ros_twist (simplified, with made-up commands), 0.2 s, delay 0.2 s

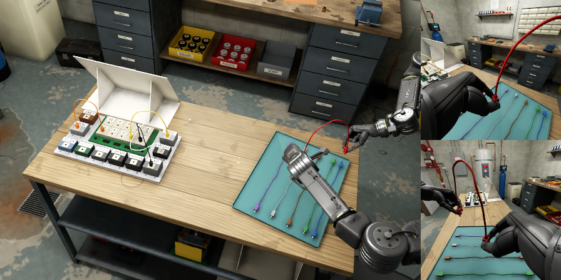R 448 -38 261, 23 63 -74, 94 -34 0, 1, tips 16 29 104, 13 49 105, 5 38 53, -8 36 47, -18 35 43. L 574 74 259, -33 -58 -75, -87 50 0, 1, tips 15 -30 105, 14 -50 106, 6 -38 53, -8 -36 47, -18 -35 43. Base. Camera 524 951 1214, 28 -61 -74, -89 -46 5

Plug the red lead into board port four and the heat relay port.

right_twist: {linear: {x: 0.000, y: 0.000, z: 0.000}, angular: {x: 0.00, y: 0.00, z: 0.00}}
right_gripper: {position: 0.000}
right_thumb: {thumb_x: 0.000, thumb_y: 0.000, thumb_z: 0.000}
right_index: {index_x: 0.000, index_y: 0.000, index_z: 0.000}
right_middle: {middle_x: 0.000, middle_y: 0.000, middle_z: 0.008}
right_ring: {ring_x: 0.000, ring_y: 0.000, ring_z: 0.000}
right_little: {little_x: 0.000, little_y: 0.000, little_z: 0.000}
left_twist: {linear: {x: 0.000, y: 0.000, z: 0.000}, angular: {x: 0.00, y: 0.00, z: 0.00}}
left_gripper: {position: 0.000}
left_thumb: {thumb_x: 0.000, thumb_y: 0.000, thumb_z: 0.000}
left_index: {index_x: 0.000, index_y: 0.000, index_z: 0.000}
left_middle: {middle_x: 0.000, middle_y: 0.000, middle_z: 0.000}
left_ring: {ring_x: 0.000, ring_y: 0.000, ring_z: 0.000}
left_little: {little_x: 0.000, little_y: 0.000, little_z: 0.000}
cmd_vel: {linear: {x: 0.000, y: 0.000}, angular: {z: 0.00}}
